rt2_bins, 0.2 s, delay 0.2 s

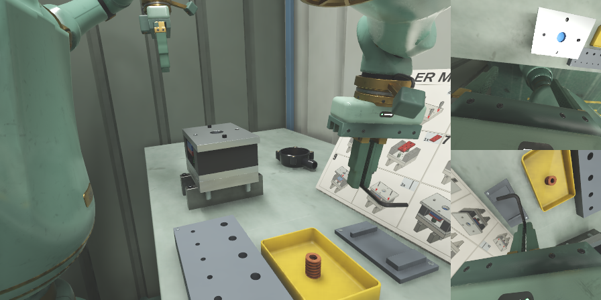R 563 -166 116, -9 11 -99, -97 23 12, 5. L 331 238 314, 0 -7 -100, -8 -99 7, 109. Base. Camera 265 -479 287, 26 92 -27, 95 -29 -7

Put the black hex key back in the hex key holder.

0 130 126 117 122 123 142 255 127 130 127 131 128 128 2 128 128 128
